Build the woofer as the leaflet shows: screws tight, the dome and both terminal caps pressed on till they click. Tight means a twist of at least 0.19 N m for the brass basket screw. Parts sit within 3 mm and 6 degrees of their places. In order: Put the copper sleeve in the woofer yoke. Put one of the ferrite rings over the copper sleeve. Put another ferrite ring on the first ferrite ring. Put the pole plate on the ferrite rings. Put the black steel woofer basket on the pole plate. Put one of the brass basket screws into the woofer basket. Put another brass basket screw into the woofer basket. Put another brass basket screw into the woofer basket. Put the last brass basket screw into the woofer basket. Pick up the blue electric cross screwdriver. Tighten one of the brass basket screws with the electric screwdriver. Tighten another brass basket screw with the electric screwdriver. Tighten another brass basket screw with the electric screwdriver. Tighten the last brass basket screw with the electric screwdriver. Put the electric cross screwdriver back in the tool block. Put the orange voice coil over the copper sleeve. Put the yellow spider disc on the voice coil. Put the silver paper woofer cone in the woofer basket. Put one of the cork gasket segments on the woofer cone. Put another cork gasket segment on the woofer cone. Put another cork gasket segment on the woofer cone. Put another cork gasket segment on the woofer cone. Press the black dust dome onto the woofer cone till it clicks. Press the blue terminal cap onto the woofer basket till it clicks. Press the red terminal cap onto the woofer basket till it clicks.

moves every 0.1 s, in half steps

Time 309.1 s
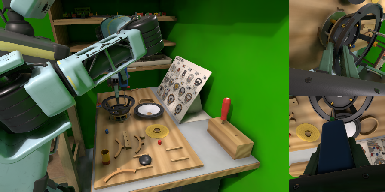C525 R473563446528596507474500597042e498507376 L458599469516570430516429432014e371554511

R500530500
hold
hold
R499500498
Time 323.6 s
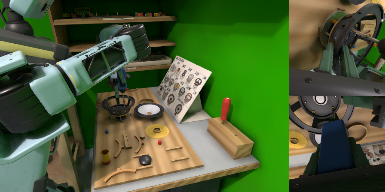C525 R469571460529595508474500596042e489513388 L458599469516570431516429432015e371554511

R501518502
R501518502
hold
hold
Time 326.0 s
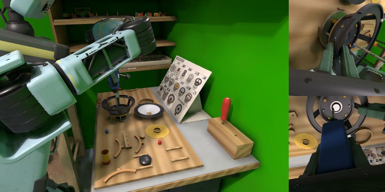C525 R460565447528596509472499596042e493508382 L458599469516570431516429432014e371554511

R479504469
R493500490
hold
hold
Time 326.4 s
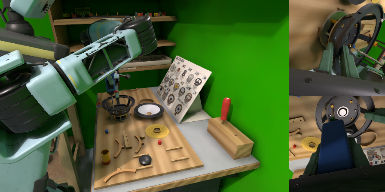C525 R457566443528596508474500596042e493508381 L458599469516570430516429432014e371554511

hold
R502500499
R503504501
R503516501
R500526500
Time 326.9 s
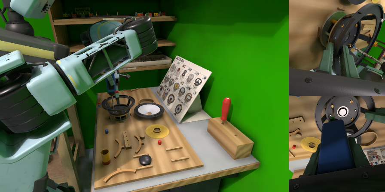C525 R458568443528596508474500596042e494509381 L458599469516570430516429432014e371554511

R499526498
R499522498
R499522498
R500524500
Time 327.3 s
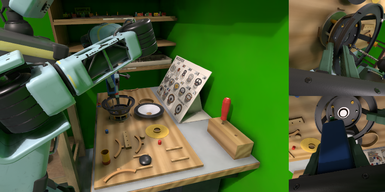C525 R458569443529595508474500597042e494510382 L458599469516570431516429432015e371554511

R501524502499500503500
hold
hold
hold
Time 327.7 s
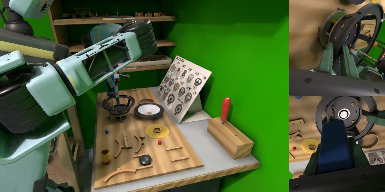C525 R457570443527596507474500597042e494510382 L458599469516570431516429432014e371554511

hold
R500524500
R498524501
hold
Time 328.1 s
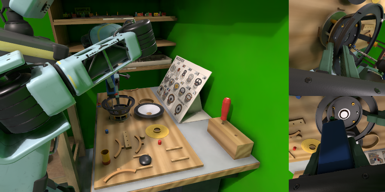C525 R457570443528596507474501597042e494510382 L458599469516570431516429432015e371554511

hold
hold
hold
hold
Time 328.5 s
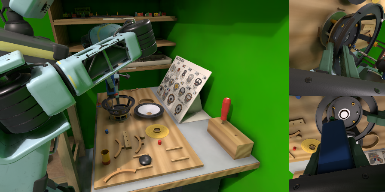C525 R457570443528596507474501597042e494510382 L458599469516570431516429432015e371554511

R504524499
hold
hold
hold
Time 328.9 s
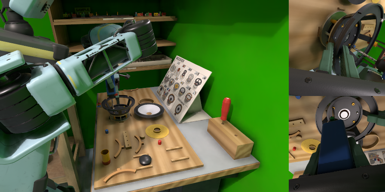C525 R457570443528596507474500596042e494510382 L458599469516570431516429432014e371554511

hold
hold
hold
R502522503
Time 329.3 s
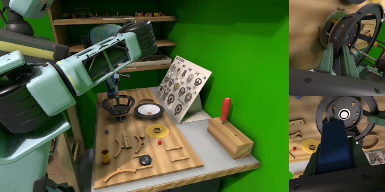C525 R457570443528596507474500596042e494510382 L458599469516570431516429432015e371554511

hold
hold
R502522499
hold
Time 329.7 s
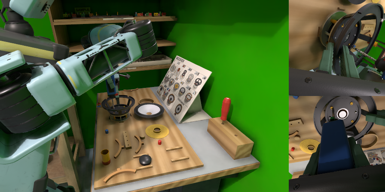C525 R457570443528596509474499597042e494510382 L458599469516570431516429432015e371554511

R502524496
hold
hold
hold
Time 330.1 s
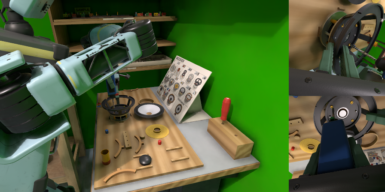C525 R458570443529595509474499597042e494510382 L458599469516570431516429432015e371554511

hold
hold
hold
hold
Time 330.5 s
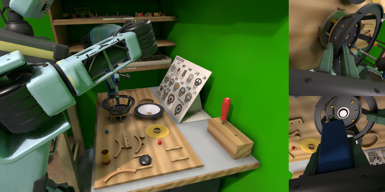C525 R458570443529595508474500597042e494510382 L458599469516570431516429432015e371554511

hold
hold
hold
hold
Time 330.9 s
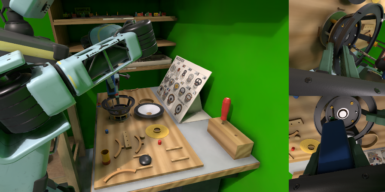C525 R457570443529595508474499597042e494510382 L458599469516570431516429432014e371554511

hold
hold
hold
hold
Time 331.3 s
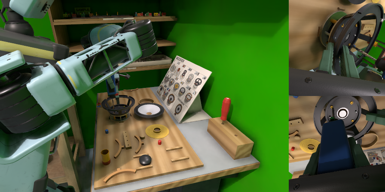C525 R458570443529595509474499597042e494510382 L458599469516570431516429432014e371554511

hold
hold
hold
hold
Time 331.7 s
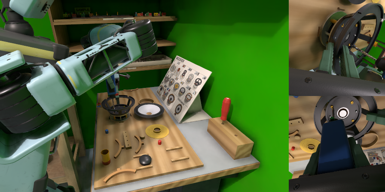C525 R458570443529595508474500597042e494510382 L458599469516570431516429432015e371554511

R499508498
R499494498
R500478500
R500468500
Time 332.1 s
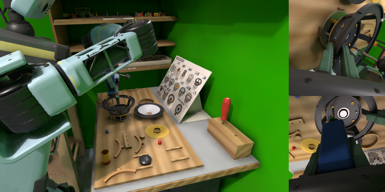C525 R458570443528596507474500596042e494509382 L458599469516570430516429432014e371554511

R499478498
hold
hold
hold
hold
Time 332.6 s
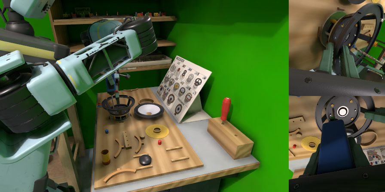C525 R457566443528596507474500597042e493508381 L458599469516570431516429432014e371554511

hold
R499500498498500501500
R501504497
R501514497
R500526500
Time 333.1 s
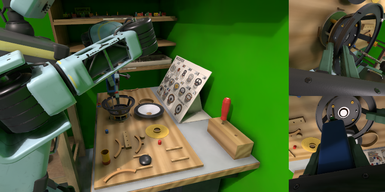C525 R458568443528596507474501597042e494509381 L458599469516570430516429432014e371554511

R500528500
R499524498e501506502
R499512498e500500500
R499512498e498504504
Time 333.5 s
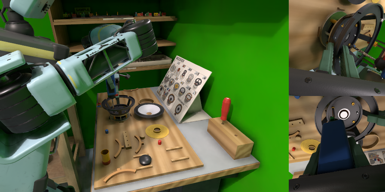C525 R457571443528596507474501597042e494510382 L458599469516570431516429432014e371554511

Re499506503
hold
hold
hold
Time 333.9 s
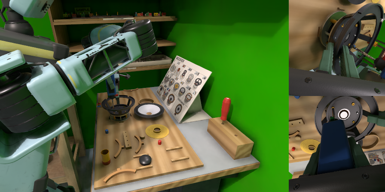C525 R457571443528596507473501596042e494510382 L458599469516570430516429432014e371554511

R502512499
hold
hold
hold
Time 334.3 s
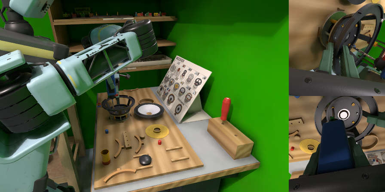C525 R457571443528596508471501596042e494510382 L458599469516570431515429432014e371554511

hold
hold
hold
R501514497
hold
hold
hold
hold
R500516500
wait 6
R501518497
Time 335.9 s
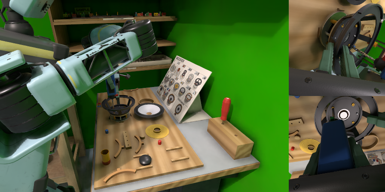C525 R457571443528596507472501596042e494510382 L458599469516570431515429432014e371554511

hold
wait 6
R502510499
R502502499
R500500500498498501500
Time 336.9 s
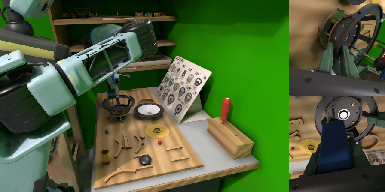C525 R457571443528596507472501596042e494510382 L458599469516570430515429432014e371554511

R499498498498494501500
R499496498500492500500
R499490498500490500500 L497500499503500501519
R500464500
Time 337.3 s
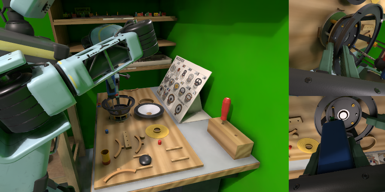C525 R457571443527596509467501594042e494510381 L458599469516570431516429432018e371554511

R503438498
R520424491
R542426481
R570452471
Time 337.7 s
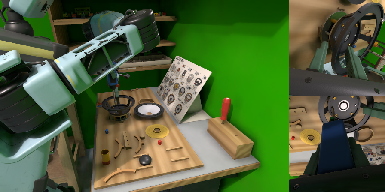C525 R462556441527596509466501594042e496503376 L457599469516571431516429431033e371554511

R590482462500502500500 L501498502
R599500457 L498482518
R599506457500502500500e544512423 L494464533503500501500
R599508457e538514425 L494456526518500505500
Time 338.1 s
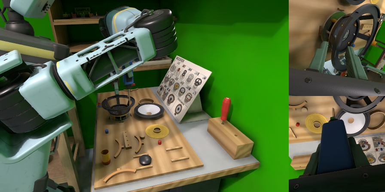C525 R483554432527596509467501594042e506505360 L457595472516571432516430430033e370552512

R599508457e532514427 L495460511536502510500
R599508457500502500500 L500476500550502512500
R599508457 L501494497558500514500
R599510457500502500500 L499502498562500516500
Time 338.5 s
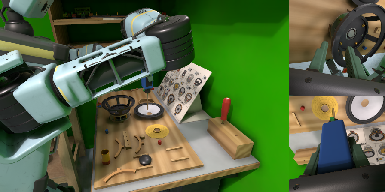C525 R504557422527596508468501595042e512509344 L457590474509591460520459411033e375543513

R597508458501502497500 L500498500561500514500
R597508458501504497500 L500496500551500511500
R599508457 L498498501537500508500
R600508458500502500500 L498500501521500505500
